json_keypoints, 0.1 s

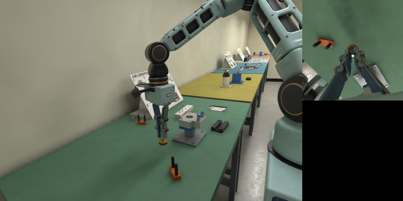R 415 51 109, 0 0 -100, 95 -31 0, 9. Base. Camera 115 488 400, 58 -76 -30, -80 -59 -8
{"arm": {"points": [414.8, 52.0, 229.1, 401.5, 55.8, 109.1, 428.8, 47.0, 109.2]}, "base": [0.0, 0.0, 0.000]}

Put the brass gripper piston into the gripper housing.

{"arm": {"points": [409.5, 16.2, 269.1, 400.0, 18.8, 149.1, 419.3, 12.8, 149.1]}}
